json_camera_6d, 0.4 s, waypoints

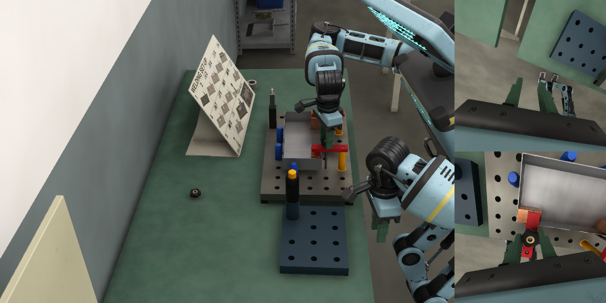R 305 -30 1741, 7 81 59, -27 -55 79, 32. L 346 181 1289, 7 81 58, -6 -58 81, 31. Base. Camera 1165, -7 -81 -59
{"right": {"position": [0.305, -0.030, 1.741], "rotation": [-0.961, 0.215, -0.176, -0.268, -0.550, 0.791], "gripper": 0.032}, "left": {"position": [0.346, 0.181, 1.289], "rotation": [-0.996, 0.089, -0.007, -0.058, -0.582, 0.811], "gripper": 0.031}, "base": [0.000, 0.000, 0.000]}

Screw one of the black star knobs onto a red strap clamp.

{"right": {"position": [0.305, -0.031, 1.741], "rotation": [-0.830, -0.269, 0.488, 0.552, -0.526, 0.647], "gripper": 0.021}, "left": {"position": [0.346, 0.181, 1.289], "rotation": [-0.996, 0.089, -0.007, -0.058, -0.582, 0.811], "gripper": 0.031}, "base": [0.000, 0.000, 0.000]}
